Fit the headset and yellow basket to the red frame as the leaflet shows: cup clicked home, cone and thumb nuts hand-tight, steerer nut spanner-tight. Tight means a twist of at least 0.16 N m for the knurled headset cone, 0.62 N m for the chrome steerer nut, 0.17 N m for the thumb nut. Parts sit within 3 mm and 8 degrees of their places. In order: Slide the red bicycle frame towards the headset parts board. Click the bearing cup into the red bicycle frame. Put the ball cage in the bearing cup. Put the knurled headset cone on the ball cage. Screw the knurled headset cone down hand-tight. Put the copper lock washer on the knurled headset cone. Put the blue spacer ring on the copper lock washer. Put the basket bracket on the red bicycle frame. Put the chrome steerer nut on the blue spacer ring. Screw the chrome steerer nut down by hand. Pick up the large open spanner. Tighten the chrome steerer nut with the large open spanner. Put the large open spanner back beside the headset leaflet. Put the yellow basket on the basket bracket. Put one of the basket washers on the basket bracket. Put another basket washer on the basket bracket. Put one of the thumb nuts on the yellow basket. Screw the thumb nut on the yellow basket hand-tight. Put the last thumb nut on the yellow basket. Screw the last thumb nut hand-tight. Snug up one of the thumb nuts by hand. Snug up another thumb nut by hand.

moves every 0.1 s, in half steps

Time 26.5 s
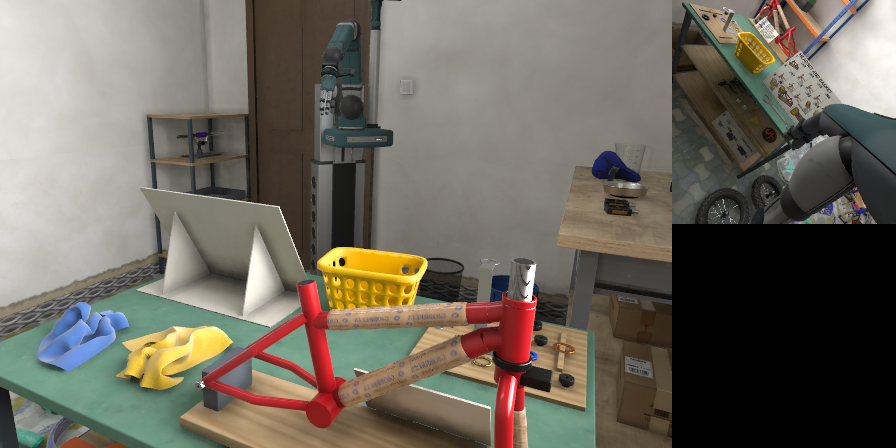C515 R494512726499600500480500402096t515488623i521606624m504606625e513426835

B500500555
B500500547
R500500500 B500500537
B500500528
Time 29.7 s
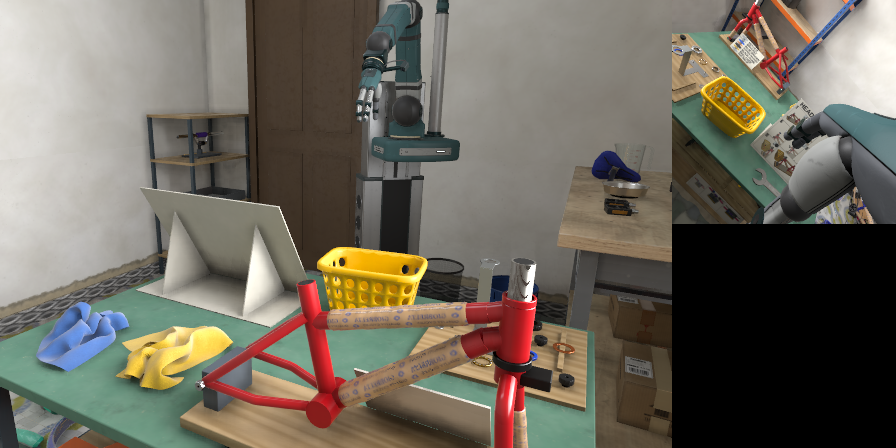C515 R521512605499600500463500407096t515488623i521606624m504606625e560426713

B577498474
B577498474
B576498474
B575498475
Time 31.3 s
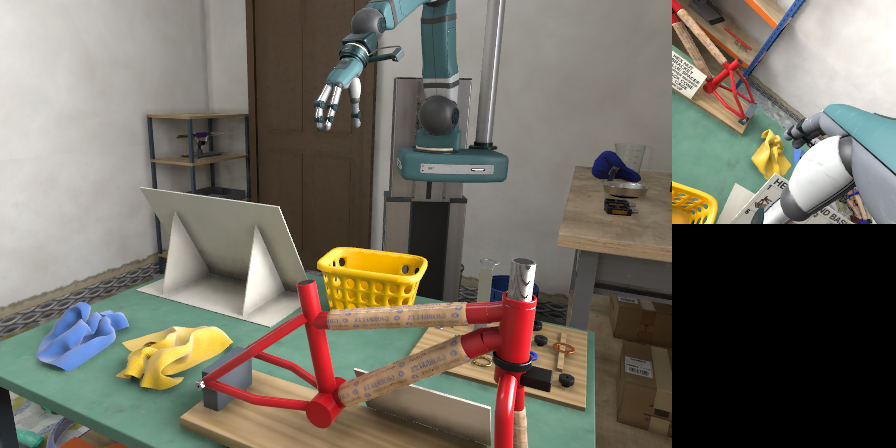C515 R499512515499600500440500420096t515488623i521606624m504606625e564426607

B534499489
B529499491
B524500493
B520500495
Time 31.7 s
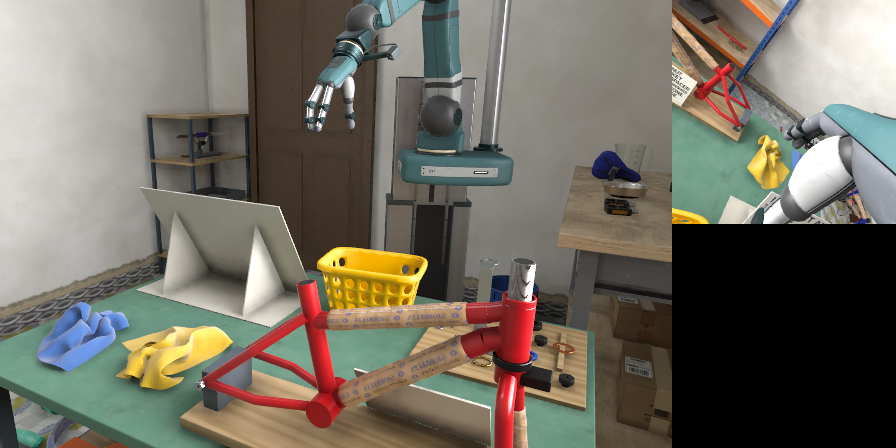C515 R496512505499600501438500421096t515488623i521606624m504606625e563426595

B515500495
B510500495
B505500497
hold
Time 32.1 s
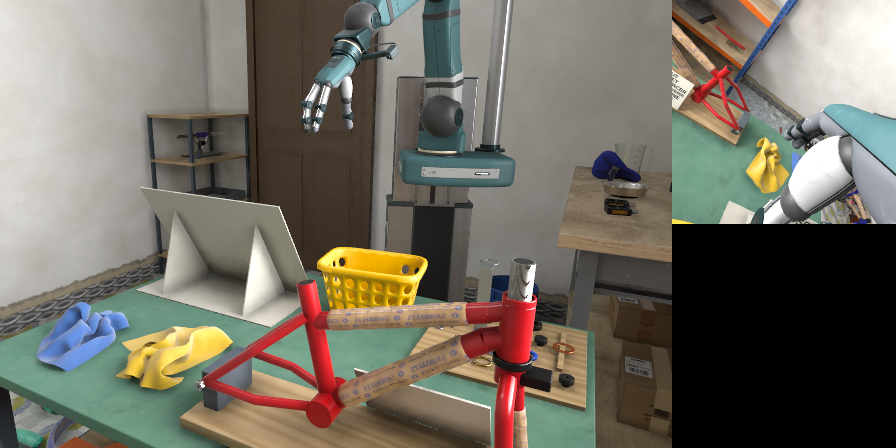C515 R495512502499600501438500422096t515488623i521606624m504606625e562426590

hold
R508508478496498501500m500499500 B500500500
R515516454492496502500t500501500m500499500
R522526428490494500500t500505501i500497501m500498500
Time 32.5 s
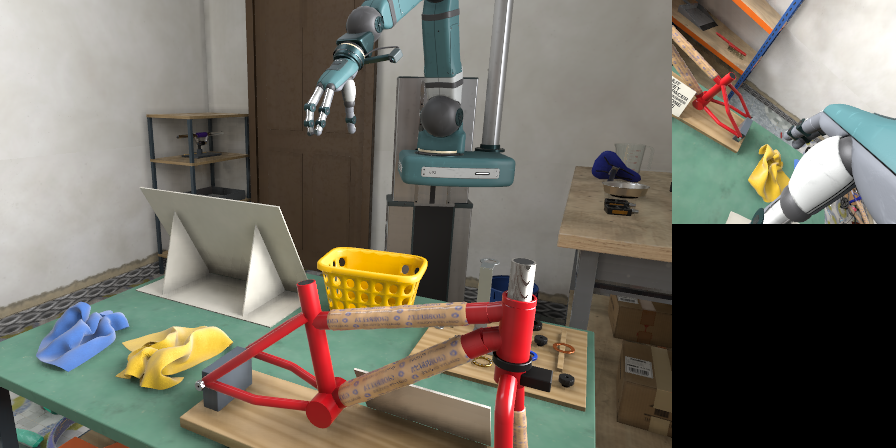C515 R497514495499600497439497421096t515489623i521606624m504605625e561427588

R528530410486494501500t500503501m500497500
R532534401484494501500
R534534399484494499500t500501500m500499500
R535536396484494499500i500498500m500498500
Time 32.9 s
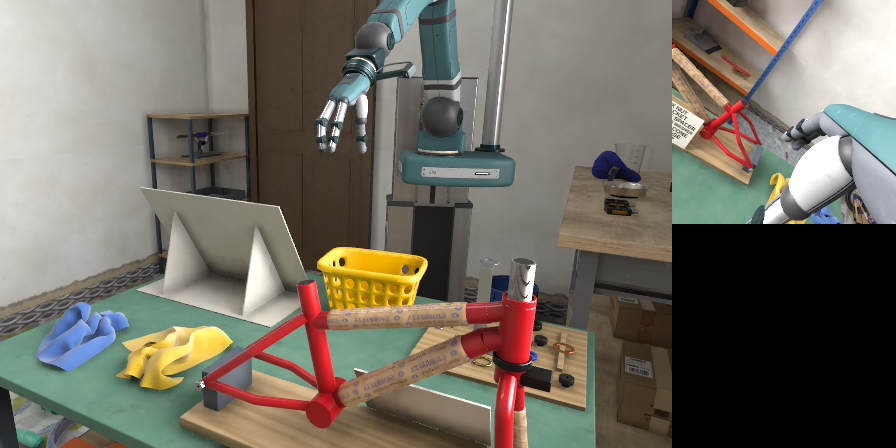C515 R503521475499599487443489419096t515492624i521603625m504603625e556430576

R536536398482494500500t500502500m500499500
R536536398481494498500t500505501i500497501m500497500
R534534399481496498500t500502500i500498500m500496500
R533536397481496498500t500505501i500497501m500498500
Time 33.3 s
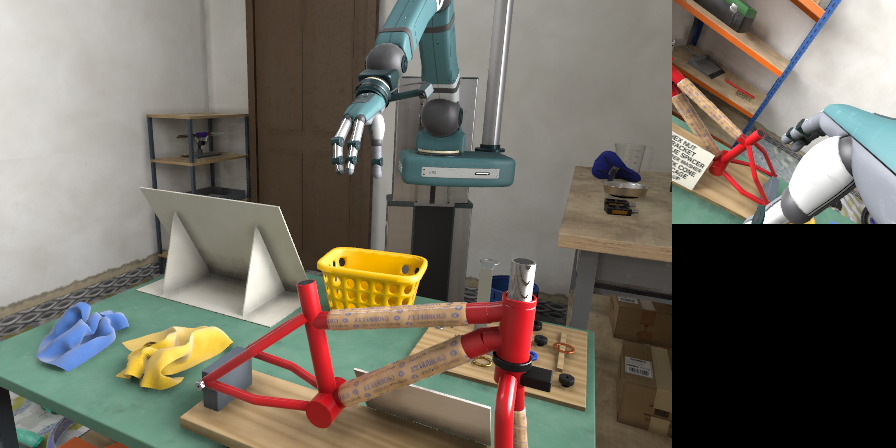C515 R509528454501597475446480419089t515496625i521599626m504599625e553437563

R533536397481496496500t500501500i500497500m500497500
R533536397481496496500t500505501
R534536399481498496500t500501499i500498499m500497500
R534536399482498494500t500503500i500499500
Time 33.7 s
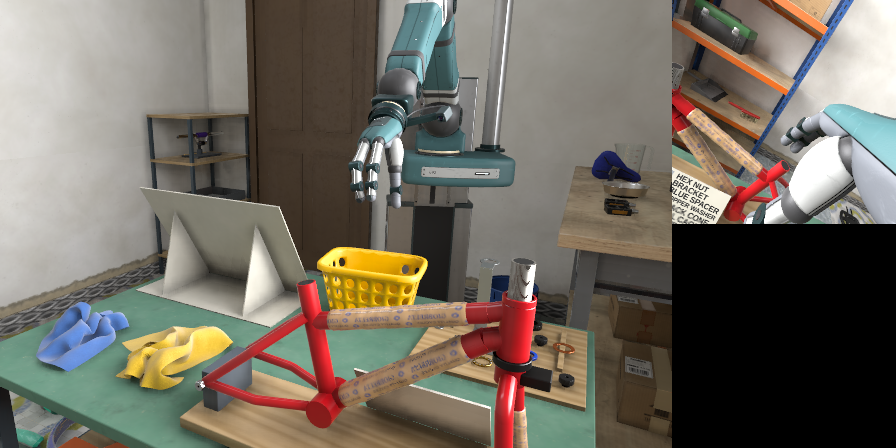C515 R516536432505593464447472420082t515499625i521596626m504597625e551447548

R534536399482498494500t500509501i500495501m500496500
R533536397481498496500t500502500i500499500m500499500
R532536399480498494500t500506500i500496500m500497500
R530534402482498494500t500497499i500500499
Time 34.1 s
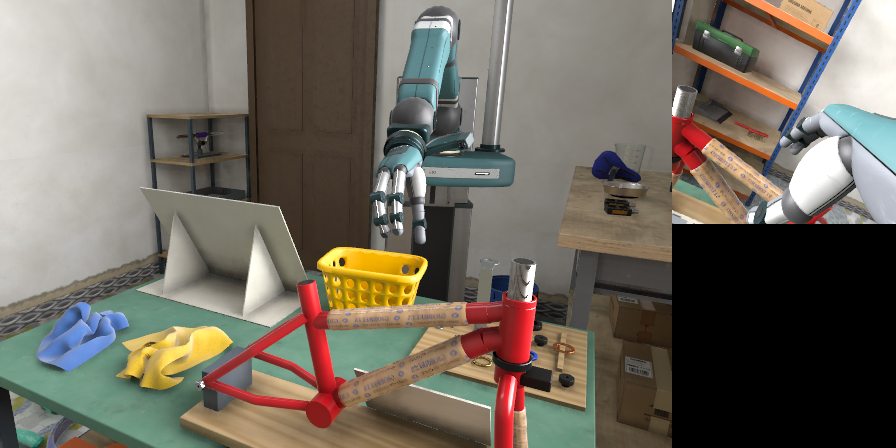C515 R523543411510588453446465423074t515504625i521593626m504594625e551462534

R529532406484498493500t500501500m500497500
R523526424485498495500t500497499i500500499m500499500
R516520448489500496500
R509510474493500497500
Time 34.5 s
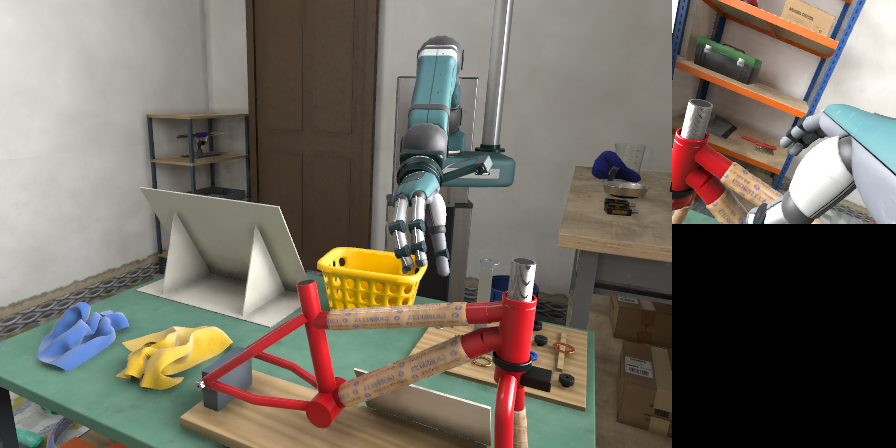C515 R527548396513584447446461425075t515502624i521592625m504593625e552478525

hold
R500498498
hold
hold
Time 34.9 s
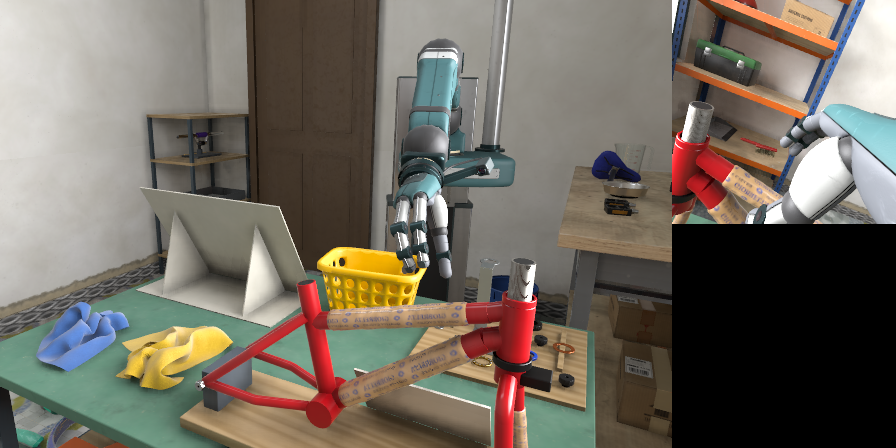C515 R527548396513583446446460426076t515502624i521592625m504593625e552480525

R504518489496500501500
R508534478494498501500
R510550469
R509552467496498501500
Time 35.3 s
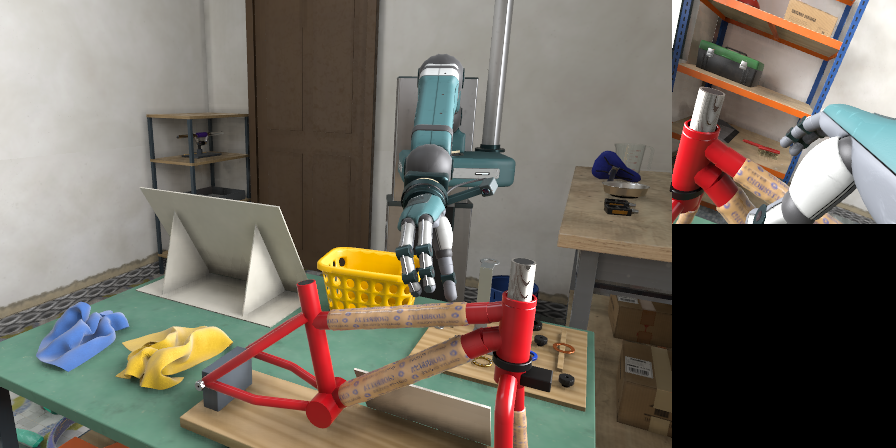C515 R529555391513582444447458426076t515502624i521592625m504593625e553488522

R508548470496498501500
R506542472
R507536474500498500500
R506532478
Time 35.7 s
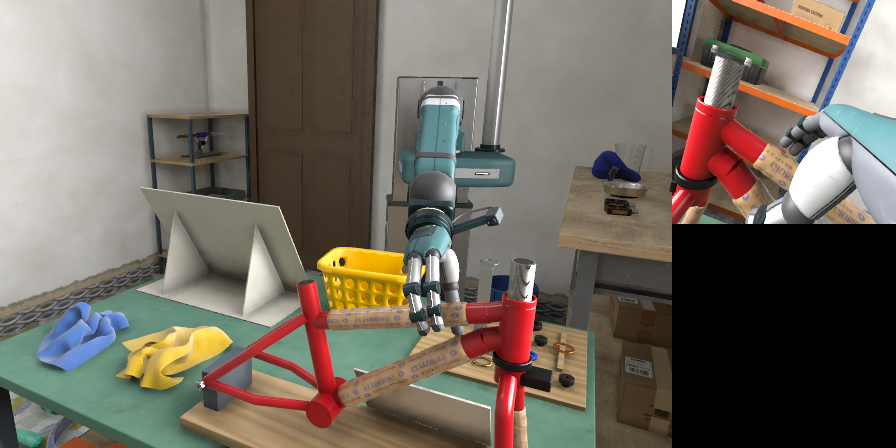C515 R530564385514582444448458426076t515502624i521592625m504593625e553504519

R503520487
R501506496498500500500
hold
hold
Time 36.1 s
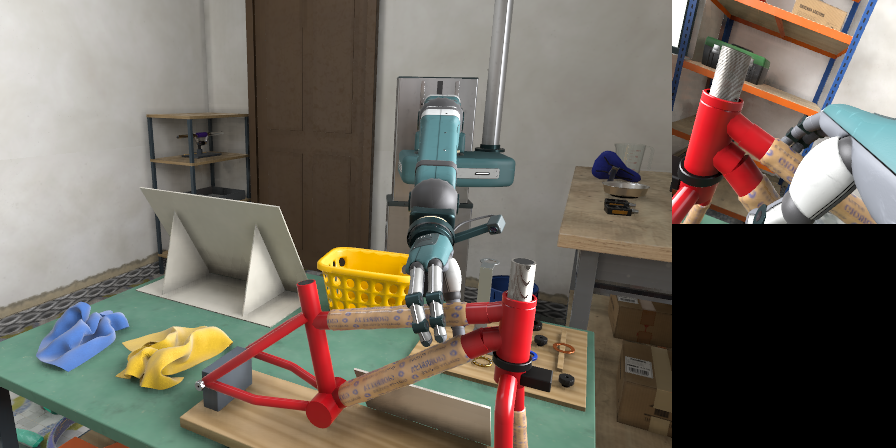C515 R531565384514581443448457426076t515502624i521592625m504593625e553510518

hold
Rt500507500i500493500m500495500
hold
Rt500507500i500493500m500495500
Rt500506500i500494500m500495500
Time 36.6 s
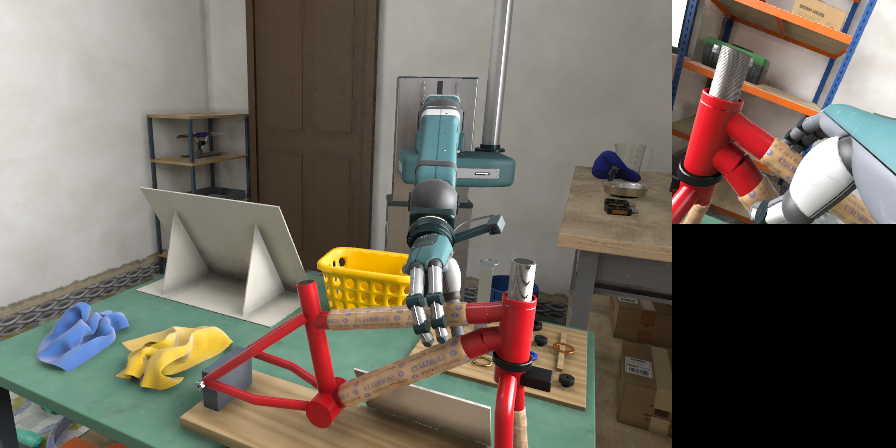C515 R531565384514581443448457426063t516508624i521585625m504588625e553510518

Rt500506500i500494500m500495500
Rt500501500i500494500m500495500
Ri500495500m500495500
Ri500495500m500495500
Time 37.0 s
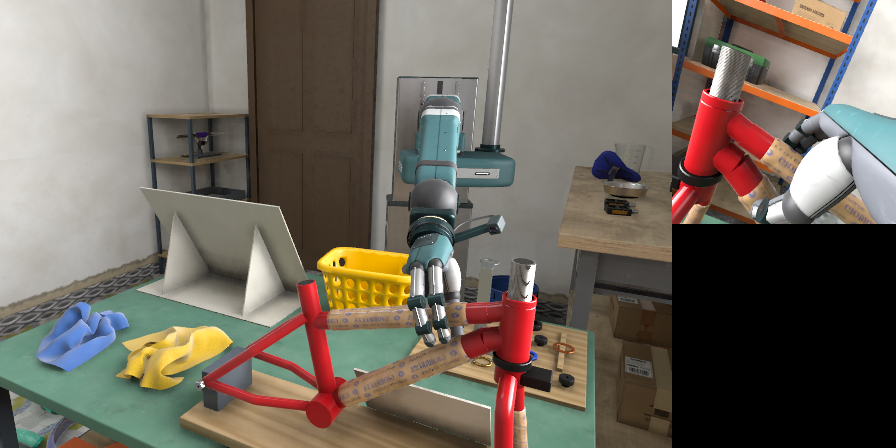C515 R531565384514581443448457426055t515510624i521578625m504581625e553510518

Ri500495500m500495500
Ri500496500m500495500
Ri500496500m500495500
Ri500496500m500495500
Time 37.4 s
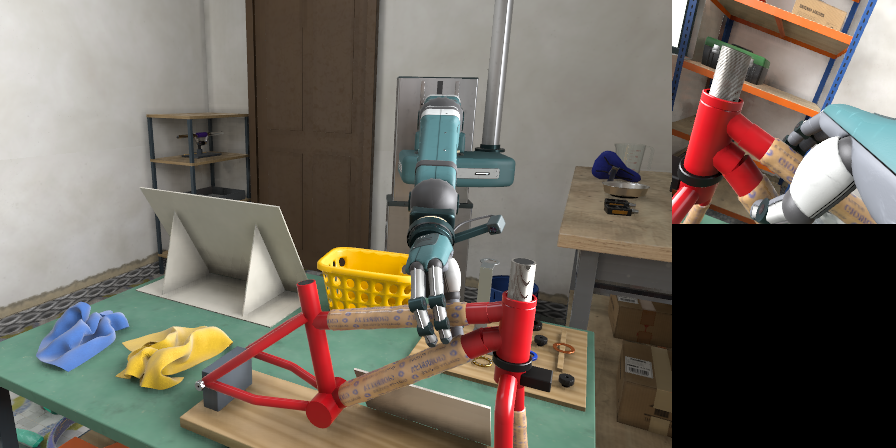C515 R531565384514581443448457426050t516509624i521573625m504575625e553510518

Ri500496500m500495500
Ri500496500m500495500
Ri500496500m500495500
Ri500496500m500495500
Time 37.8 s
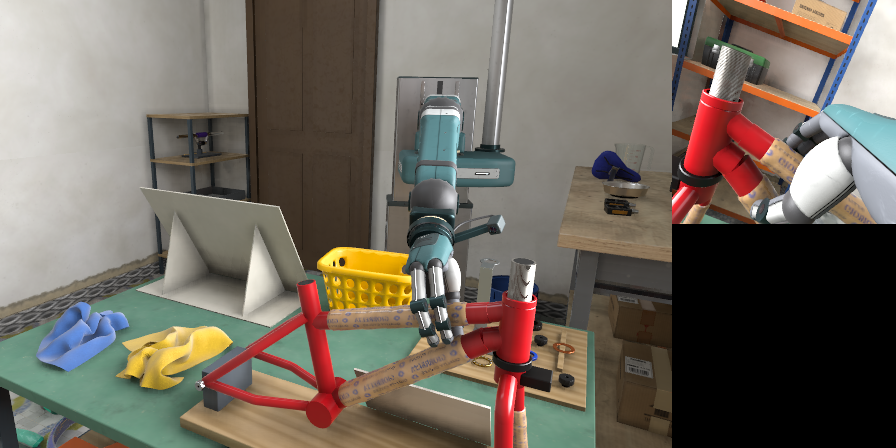C515 R531565384514581443448457426044t516509624i521568625m504569625e553510518

Ri500496500m500495500
Ri500496500m500495500
Ri500496500m500495500
Ri500496500m500495500
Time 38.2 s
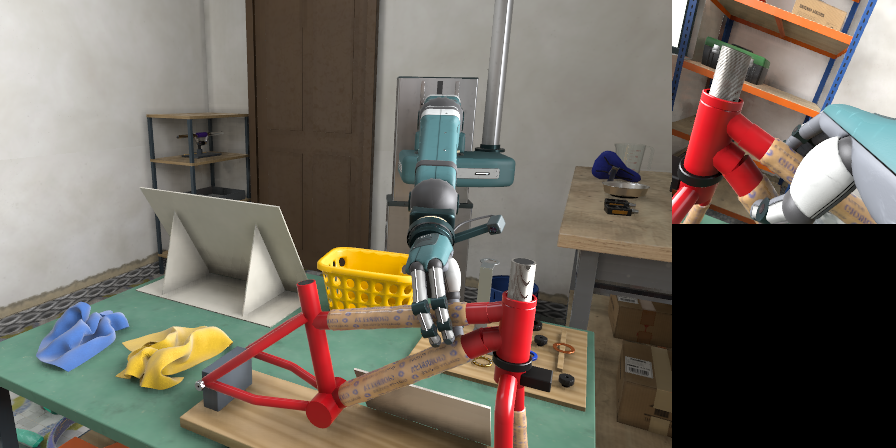C515 R531565384514581443448457426039t516509624i521563625m504563625e553510518

Ri500496500m500495500
Ri500496500m500495500
Ri500496500m500495500
Ri500496500m500495500
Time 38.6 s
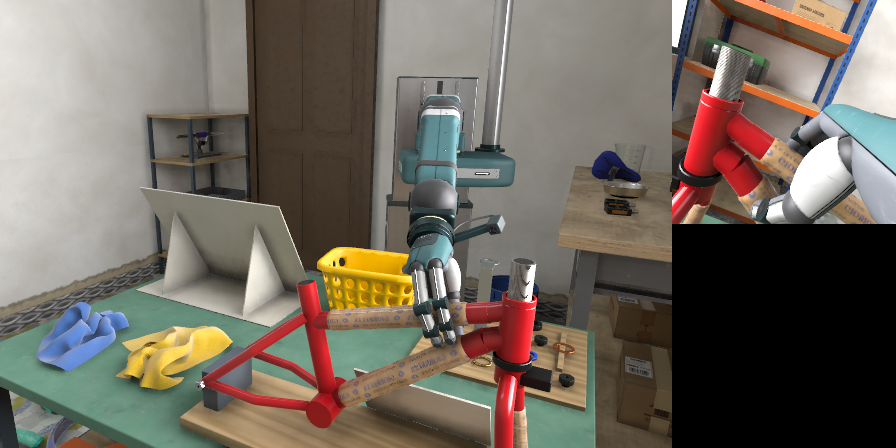C515 R531565384514581443448457426033t516510624i521559625m504557625e553510518

Ri500496500m500495500
Ri500496500m500495500
Ri500496500m500495500
Ri500495500
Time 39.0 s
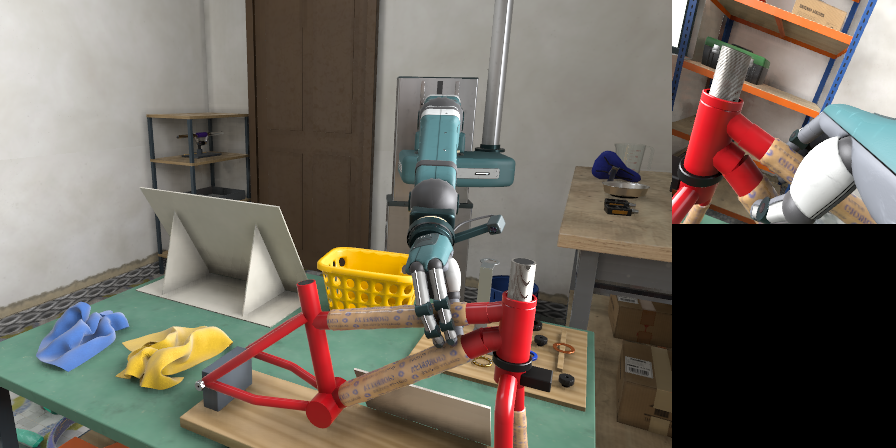C515 R531565384514581443448457426028t516510624i521554625m504551626e553510518

Rt500507500i500499500m500500499
Rt500514499i500496498m500499498
Rt500514499
Rt500514499i500494497m500497499
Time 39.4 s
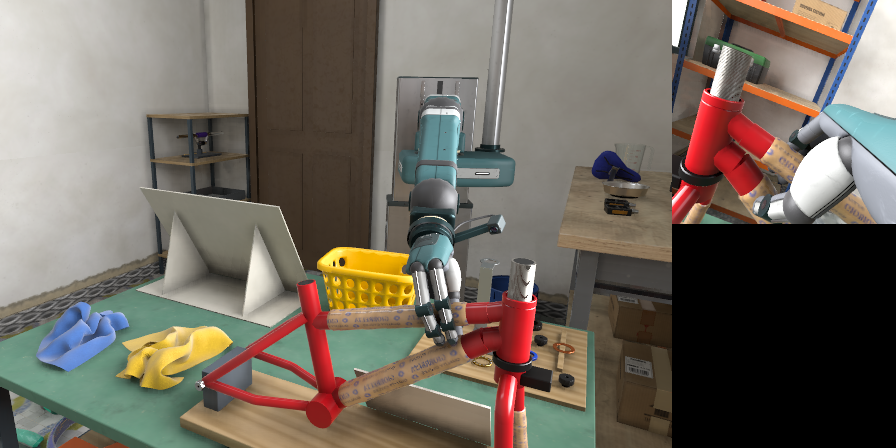C515 R531565384514581444448458426023t515513624i521553625m504550624e553510518

Rt501514499i499493498m500497500
Rt501515499m500497500
Rt501515499i499493498
Rt501516498i500491496m500498499
hold
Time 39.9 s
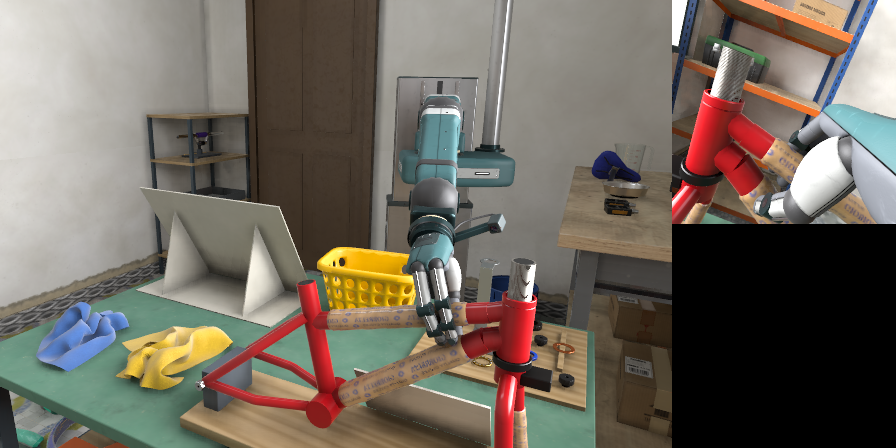C515 R531565384514582444448458426021t515514624i520553625m504547624e553509518

Rt502518497i499490496
Rt502519497m500499499
hold
R495500497t503520497i500488496
hold
Rt503522496i500487494m500499499
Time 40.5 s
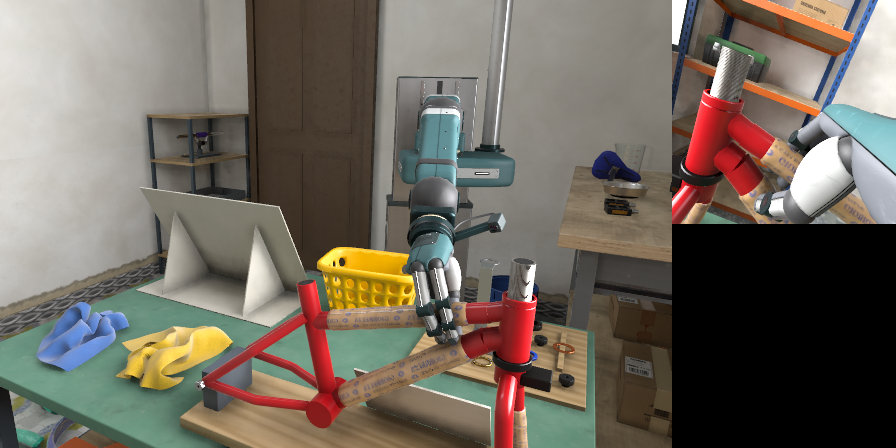C515 R531565384515582445448459425019t515515624i521553625m504545622e553510518

R497496496t503523496i498486494
R498488498t503524495i498486493m500498499
R496480499t503525495
R495474497t503525495i500486494
